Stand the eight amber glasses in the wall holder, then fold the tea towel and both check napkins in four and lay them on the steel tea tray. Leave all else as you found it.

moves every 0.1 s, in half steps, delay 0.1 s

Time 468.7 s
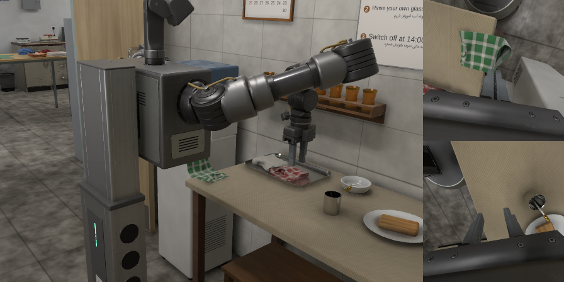C518 R574624572500600500577500563040e594532519 L490646676512598486436518574002e435555715

L510498487509500507500
L510498487509500509500
L512500487509500509500
L512500487509498507500
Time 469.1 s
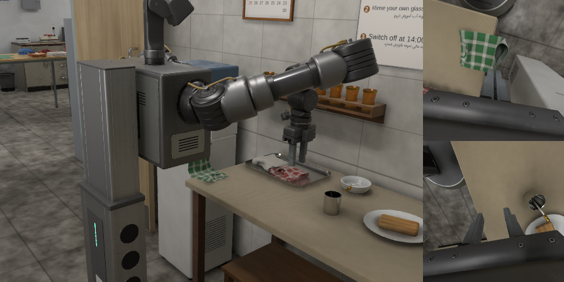C518 R574624572500600500577500563040e594532519 L492646673506600492435510575002e446552712

L511500489509498507500
L510500489509500507500
L510500489509500509500
L510500487509500509500
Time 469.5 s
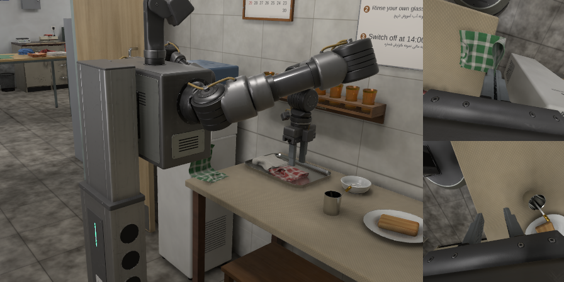C518 R574624572500600500577500563040e594532519 L495646670501600499434501575002e456551709

L512502487509500507500
L512504487507500507500
L510506489507498507500e546492476
L510506489507498507500e548488470
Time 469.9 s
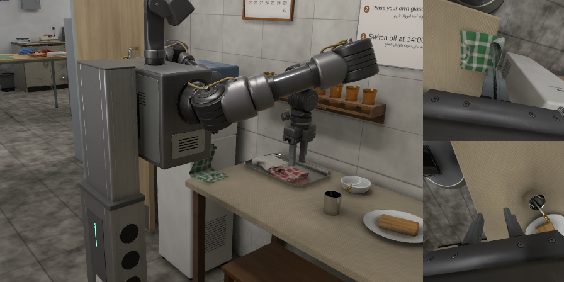C518 R574624572500600500577500563040e594532519 L497647668495600505434493575002e465550704

L512508487509500507500e548488472
L512508487509500507500e549490468
L511510489509500507500e547490468
L511510489507498507500e542496469
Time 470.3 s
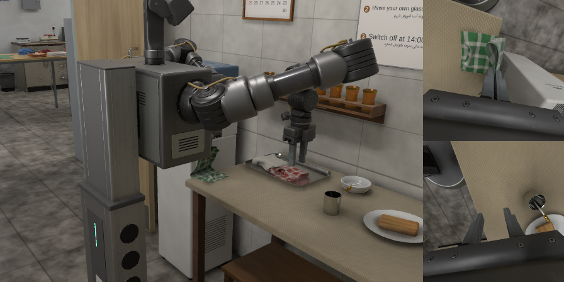C518 R574624572500600500577500563040e594532519 L499648666490599510434486574002e473548699

L510510489507498507500
L510510489509500507500
L510512489509500507500
L510512487507500507500e539504465
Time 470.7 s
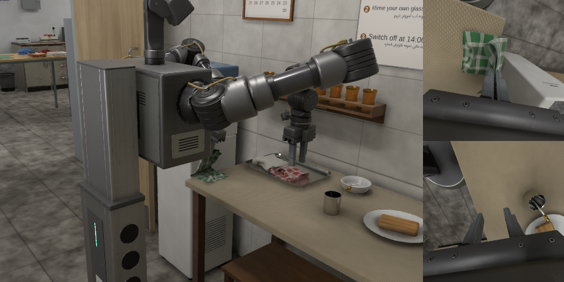C518 R574624572500600500577500563040e594532519 L501651663485597517435478572002e484549691

L510512489507500507500e539498461
L509512491507500507500e537498463
L509512491507498507500e535502462
L510516489507498507500e533508466
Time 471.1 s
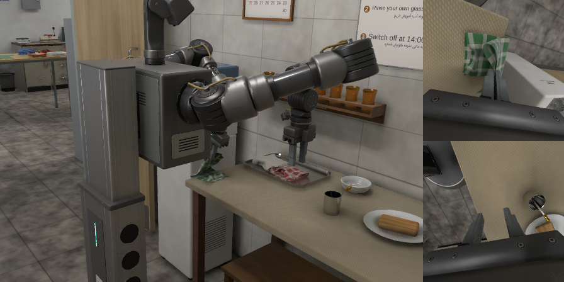C518 R574624572500600500577500563040e594532519 L503653661480595522436470571002e491549683

L510518489507500507500
L509518491507502507500
L507520491507500505500
L507522491507500505500
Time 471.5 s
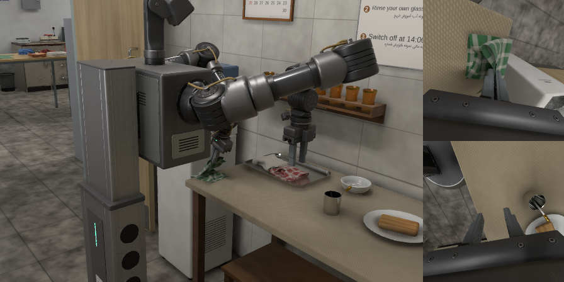C518 R574624572500600500577500563040e594532519 L505657659475593526437464569002e497553677

L507520493507500507500
L507518493507500507500
L507518493505500505500
hold
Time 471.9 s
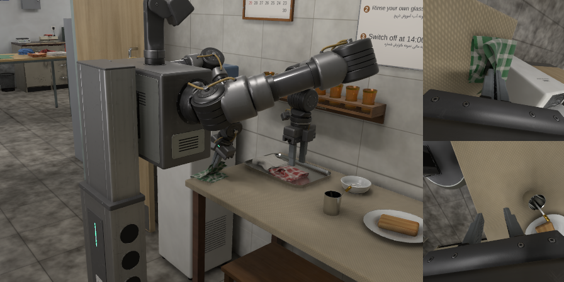C518 R574624572500600500577500563040e594532519 L507661657471590531439457567002e502557671

hold
L498500500
hold
hold
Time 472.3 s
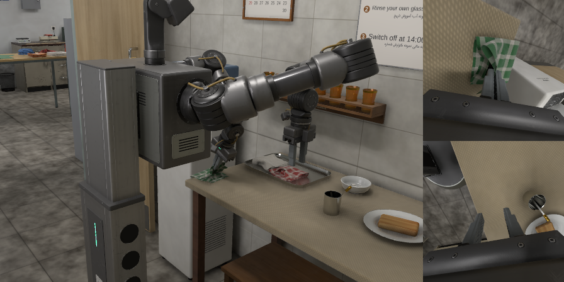C518 R574624572500600500577500563040e594533519 L507662657470590531439457566002e502558670

hold
L502506498502500502500
L504512497504500503500
L505516495504500503500
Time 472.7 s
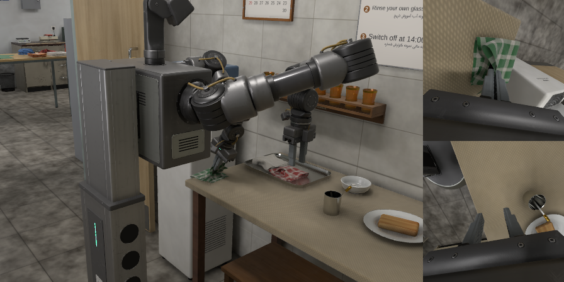C518 R574624572500600500577500563040e594533519 L508663657469589532440455566002e503559669

L507516495504500503500
L505516495504502503500
L505516495
L503510496502500500500
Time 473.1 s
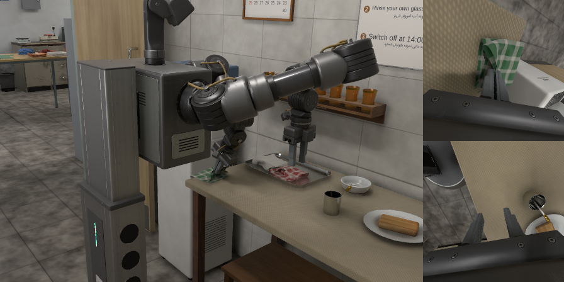C518 R574624572500600500577500563040e594533519 L509667655468588535441453565002e505563665

hold
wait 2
L500500500500500500520
hold
hold
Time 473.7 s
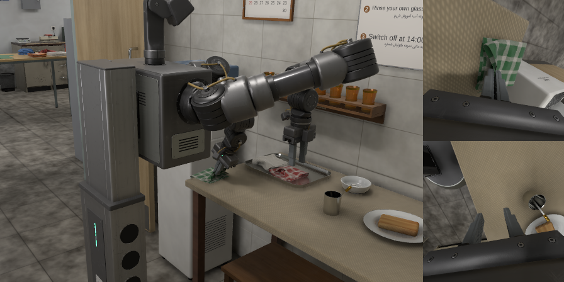C518 R574624572500600500577500563040e594533519 L509667655468588535441453565008e505563665

hold
hold
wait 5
L505496495498500500500
L512494487498500498500
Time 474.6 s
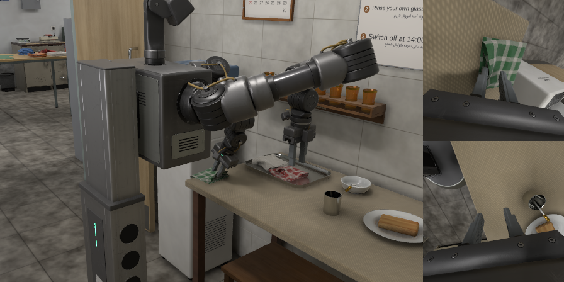C518 R574624572500600500577500563040e594533519 L509667655468588535441453565022e506563665

L517494482498500498500
L517494482498500498500
L517492482496500497500
L514488486495500495505
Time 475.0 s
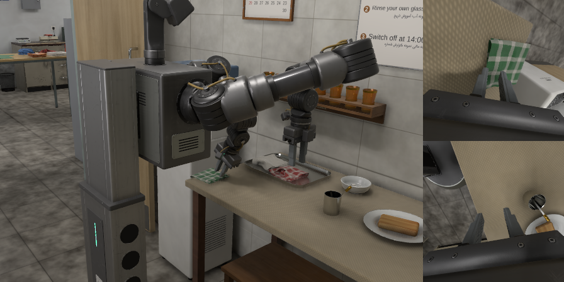C518 R574624572500600500577500563040e594533519 L513666651470589533440455566022e507562662

L509480491491500493500
L502470498489500489500
L496458501484500484500
L493446507480500481503
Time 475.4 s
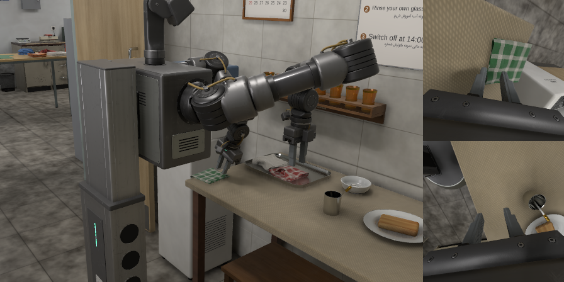C518 R574624572500600500577500563040e594533519 L514660650477594526437465569027e502556670

L488442513477500479500e433444580
L481446520475500476504e415448590
L474460527473500476500
L467474534471500476503
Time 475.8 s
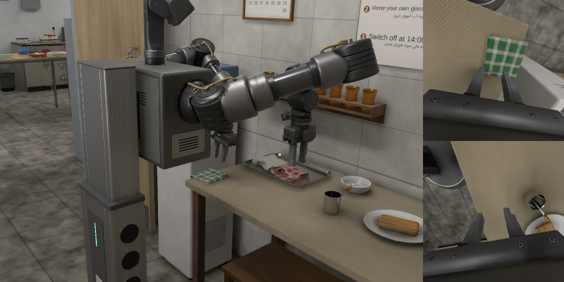C518 R574624572500600500577500563040e594532519 L510649654493599509433489574034e486546688

L465484538471500476500
L462488541473502474503
L460492541473502474500
L458490541473500476504
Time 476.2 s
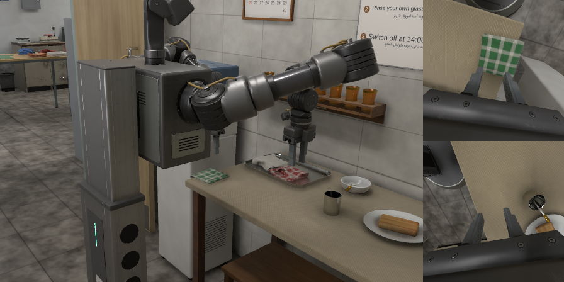C518 R574624572500600500577500563040e594532519 L503646662511599489434516574040e457549708

L460492541473500476500
L462498539471502474500
L465506536471502476500
L467514534473502476503
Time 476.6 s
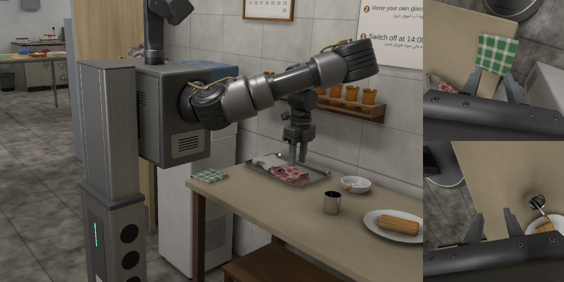C518 R574624572500600500577500563040e594532519 L495646670527591469440541568044e425557716

L472522531473502476500e393542500
L474528529471502474500e410540492
L474532527471502474500e427540488
L474534527473500476500e443544490
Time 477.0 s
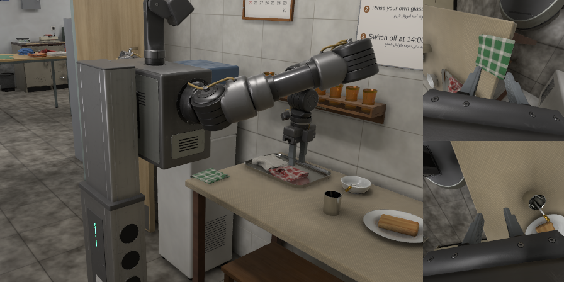C518 R574624572500600500577500563040e594532519 L489651677541577451450564558047e405566715

L475534525475500478500
L479530523477502479506
L481526520480502481500
L484520516484500486500
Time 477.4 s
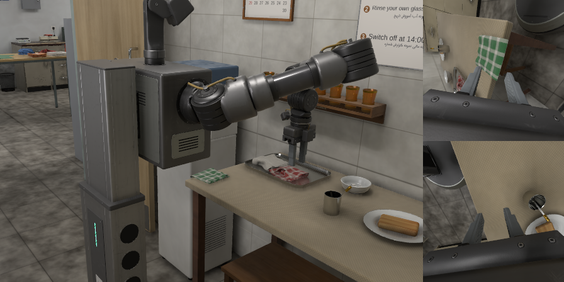C518 R574624572500600500577500563040e594532519 L485657682551560439462580547053e399574713

L489514511487500488497
L493510507491500493500
L496506503
hold
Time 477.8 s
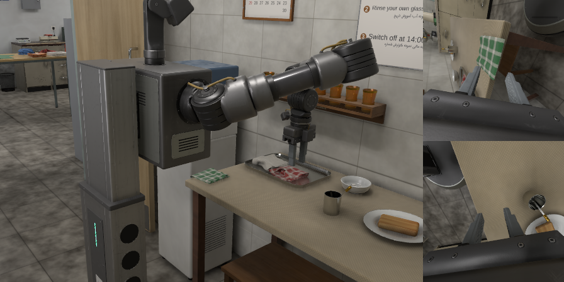C518 R574624572500600500577500563040e594533519 L483660683554553434466585541050e398577713

hold
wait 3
L502504498499500496503
L505508495495498493496
L507514491491496493500
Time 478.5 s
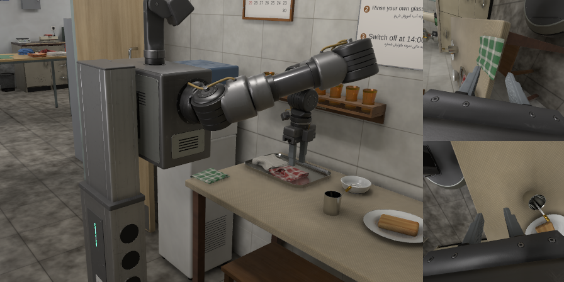C518 R574624572500600500577500563040e594533519 L483660683555552434468586540051e398578713

L510518489487494490490
L512524485486494486500
L512528483484494484500
L512526485484492484500
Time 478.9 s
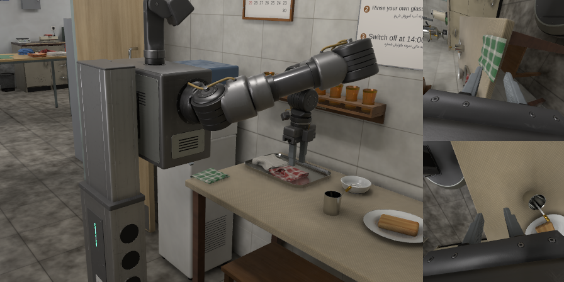C518 R574624572500600500577500563040e594532519 L485665681561541432473591531043e400586712

L512522485486492486497
L512516485489494489500
L512512483493496493500
L516512484
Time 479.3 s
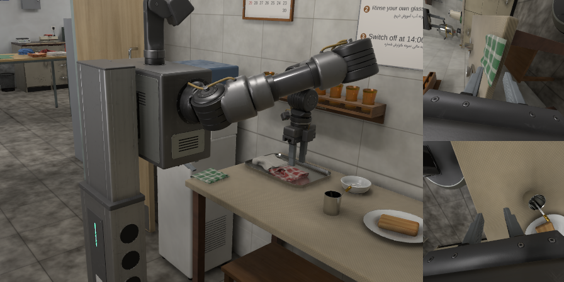C518 R574624572500600500577500563040e594532519 L488669677567528431481596521040e401594710

L518510482
L519508480
L519508480
L519508480
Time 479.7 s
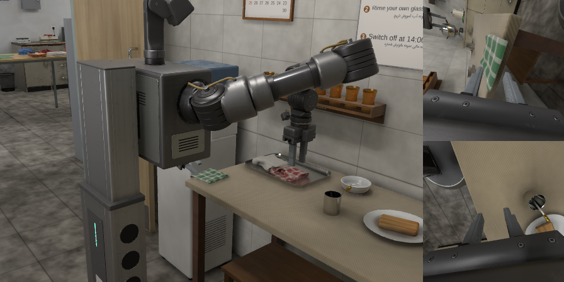C518 R574624572500600500577500563040e594533519 L491671674568527432481596520040e404597709

L519508478
L518508482
L516506484
L509504491
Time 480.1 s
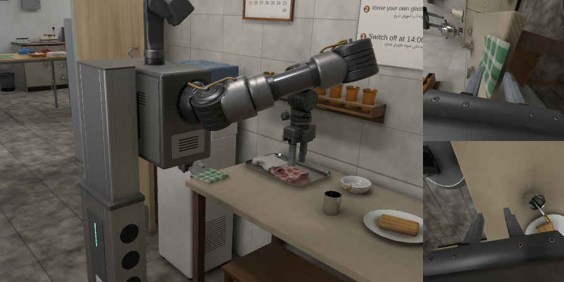C518 R574624572500600500577500563040e594533519 L495673670568527432481596520040e406599709

hold
hold
hold
L500498500500500500486
hold
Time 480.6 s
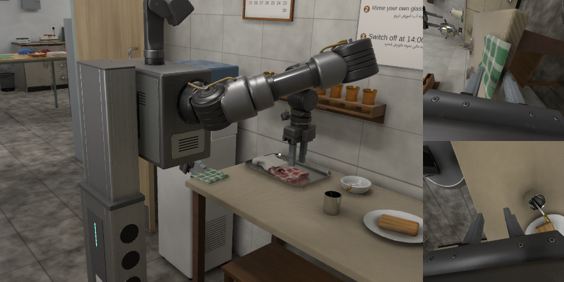C518 R574624572500600500577500563040e594532519 L496673669568527432481596520040e407600709

hold
hold
hold
hold
L500498500500500500488
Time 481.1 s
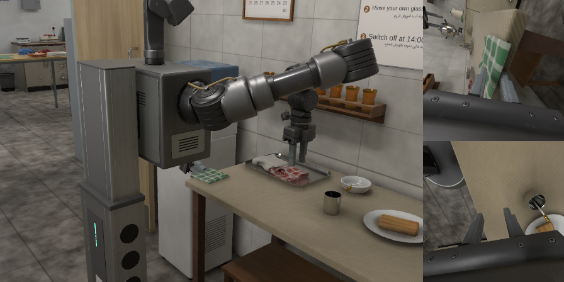C518 R574624572500600500577500563040e594532519 L496673669568527432481596520026e407600709

hold
hold
hold
L500500500500500500494
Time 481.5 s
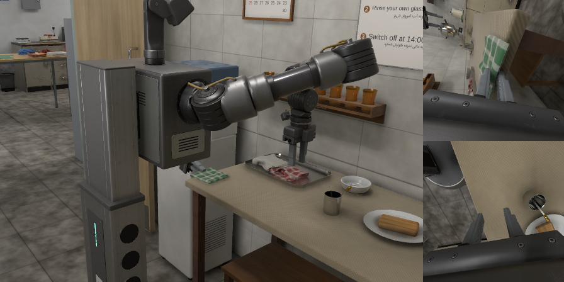C518 R574624572500600500577500563040e594533519 L496673669568527432481596520014e407600709

L500498500
L500498500500500500497
hold
hold
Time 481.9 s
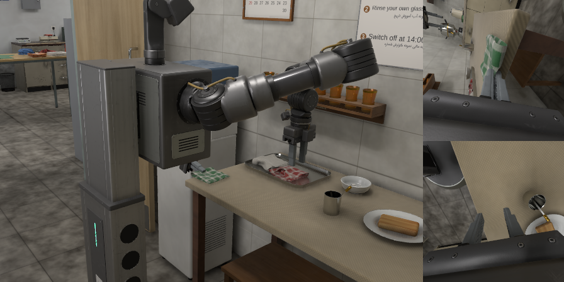C518 R574624572500600500577500563040e594533519 L496672669568527432481596520003e407599709

hold
hold
L500498500500500500490
hold
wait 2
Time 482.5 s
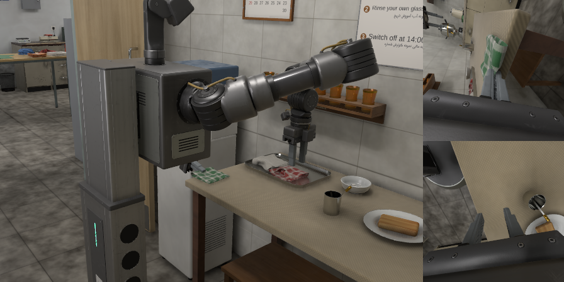C518 R574624572500600500577500563040e594533519 L496672669568528432481596520002e407599709

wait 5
L501492496
L503482496502502502500
L504474497503502504500
L504472497505500505500e499470510
L505472495503500504500
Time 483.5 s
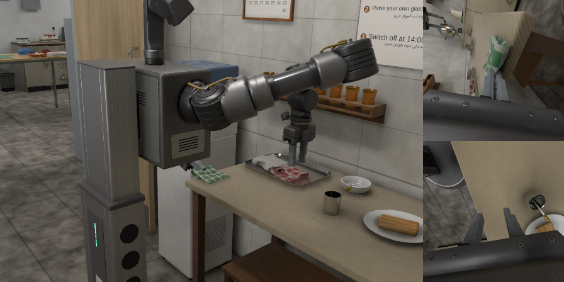C518 R574624572500600500577500563040e594532519 L497668668567530432479595522002e406595710

L505472495503500504500
L507472493503500504500
L509470493503500504500
L511468491505498505500
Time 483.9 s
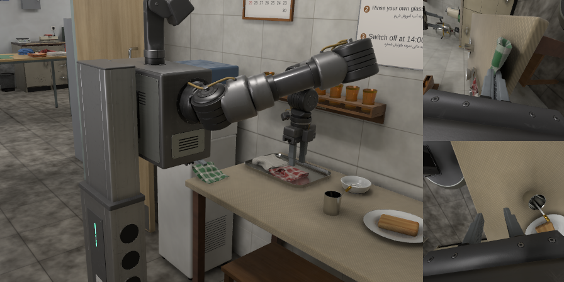C518 R574624572500600500577500563040e594532519 L498663667566534433476594524002e405590712

L513468492505498505500
L513470490505498505500
L513468490505498505500
L513468490505498505500
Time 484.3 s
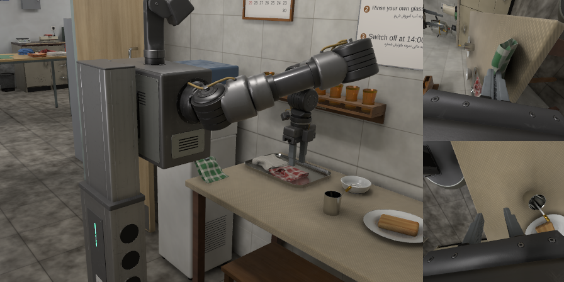C518 R574624572500600500577500563040e594532519 L500656665565539435472592527002e405586713

L515468490505498505500
L517468490503498504500
L517470490503496506500
L521474493505496507500
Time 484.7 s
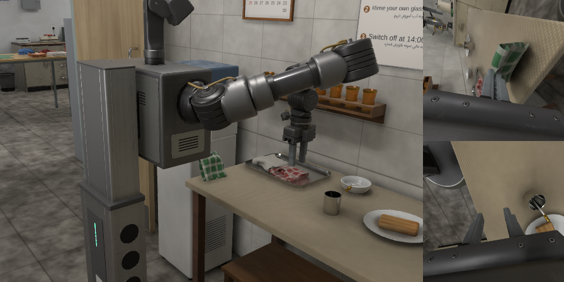C518 R574624572500600500577500563040e594532519 L504649663565543438469590530002e405582713

L523478493505494505500
L531478494504488503500
L537480495500480502500e516494504
L549482496500474500500
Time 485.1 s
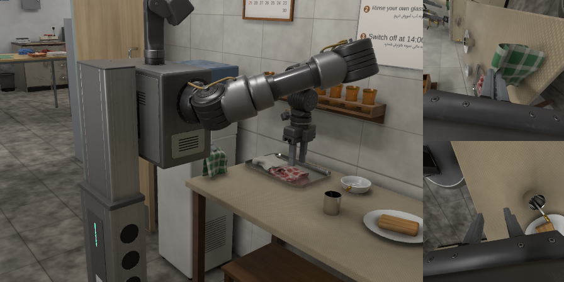C518 R574624572500600500577500563040e594532519 L509645661568547444464588530002e409581714

L563484498500470500500
L571486497502466502500
L575484498502464502500
L575482498502462502500
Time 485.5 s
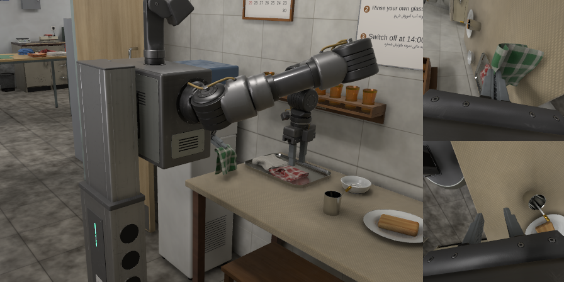C518 R574624572500600500577500563040e594532519 L523642661578548460457588521002e418583715

L575484498500462502500
L575486500500462500500
L575488500502462500500e588510490
L579488500502462500500
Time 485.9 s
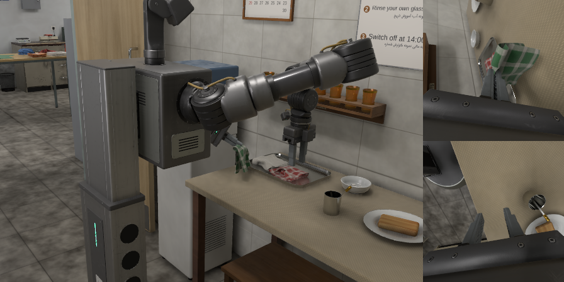C518 R574624572500600500577500563040e594532519 L538638660585549482452587509002e434586713

L583490501502464502500
L590494504500464500500
L596496505500462498500
L598500505500462498500e614510451
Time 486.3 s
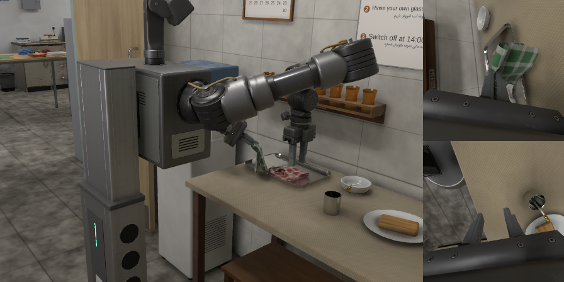C518 R574624572500600500577500563040e594532519 L556637661587549505451587497002e456588707

L598500505502462498500
L598502505502464498500
L592504506500466498500
L582504509500468498500
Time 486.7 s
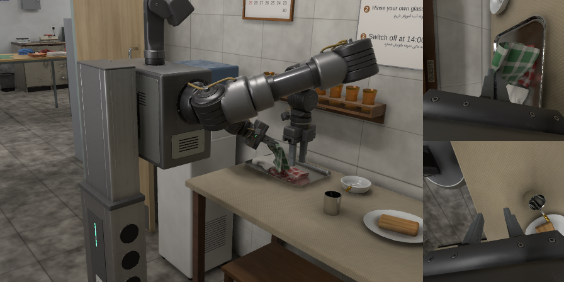C518 R574624572500600500577500563040e594533519 L577637661584548528455588485002e477592693

L567504509500472498500
L551504509500480500500
L541506509502486500500
L537506511502490498500
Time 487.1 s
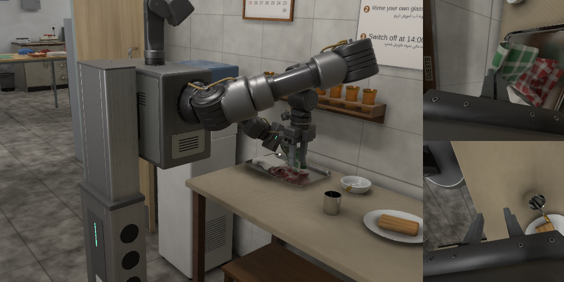C518 R574624572500600500577500563040e594533519 L590638663578547542459588477002e487596682

L535506511500492498500
L535506511500492498500
L535506511500494498500
L533506512502494498500
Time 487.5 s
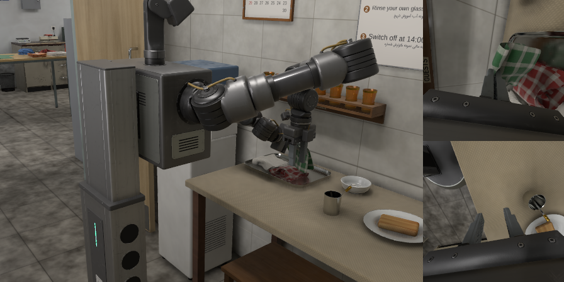C518 R574624572500600500577500563040e594533519 L598639665575546547462589476002e493595676

L532506514502492500500
L532506514500492500500
L532506514500494498500
L530508514500494498500
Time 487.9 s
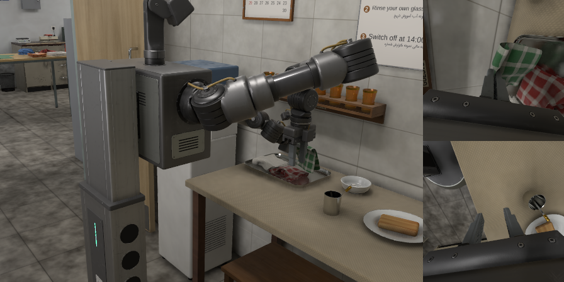C518 R574624572500600500577500563040e594533519 L605641668573545552463589474002e498595669

L530508514500494498500
L527506510500494498500
L523504507500494498500
L513502506
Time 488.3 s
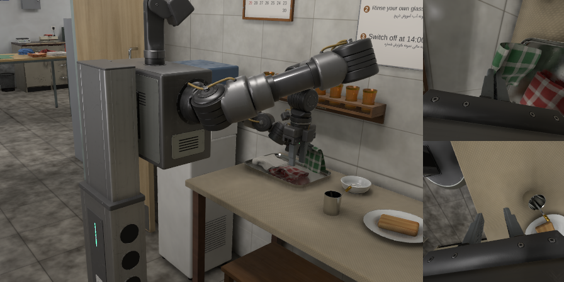C518 R574624572500600500577500563040e594533519 L611642671571544555466590473002e502595661

L504500503
hold
hold
hold
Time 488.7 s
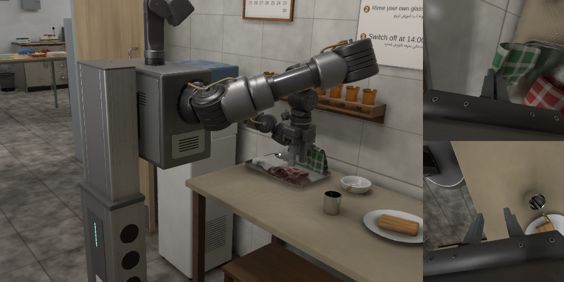C518 R574624572500600500577500563040e594533519 L612642671571543556466590473002e502595660

hold
hold
hold
hold
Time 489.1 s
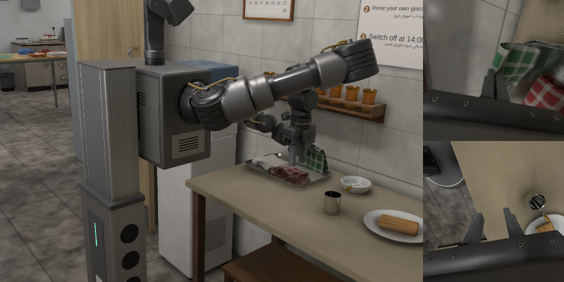C518 R574624572500600500577500563040e594533519 L613642671571543556466590473002e502595660

hold
hold
hold
hold
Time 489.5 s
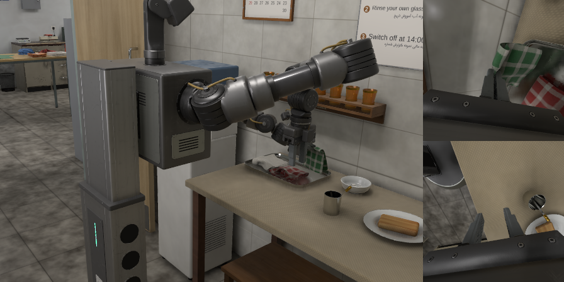C518 R574624572500600500577500563040e594533519 L612642671571543556466590473002e502595660

hold
hold
hold
L505502505
